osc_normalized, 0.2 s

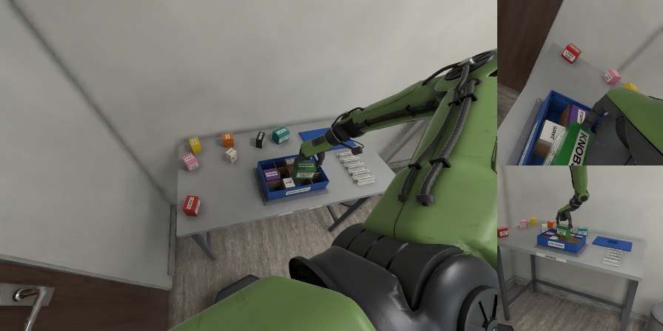R 416 -423 158, 0 0 -100, 44 90 0, 47, tips 14 4 124, 15 89 125, 7 44 66, -10 42 59. Base. Head -25 52. Camera 118 -32 716, 56 -26 -79, -42 -91 0

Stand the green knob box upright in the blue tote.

[-0.053, -0.001, -0.003, 0.000, -0.005, 0.226, 0.33, 0.000, 0.000, 0.000, 0.000, 0.000, 0.000, 0.000, 0.000, 0.000, 0.000, 0.000, 0.000, 0.000, 0.000, 0.000, 0.000, 0.000]
